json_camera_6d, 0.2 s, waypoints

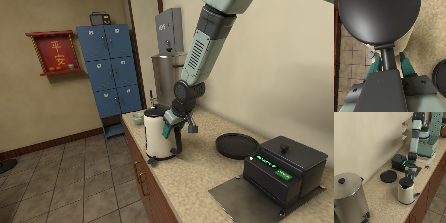R 18 81 671, -22 67 71, 80 -29 52, 50. Camera 450, -10 -93 -36
{"arm": {"position": [0.018, 0.081, 0.671], "rotation": [-0.554, -0.686, 0.472, 0.803, -0.290, 0.520], "gripper": 0.050}}

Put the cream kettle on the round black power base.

{"arm": {"position": [0.015, 0.085, 0.678], "rotation": [-0.553, -0.688, 0.470, 0.803, -0.290, 0.520], "gripper": 0.050}}
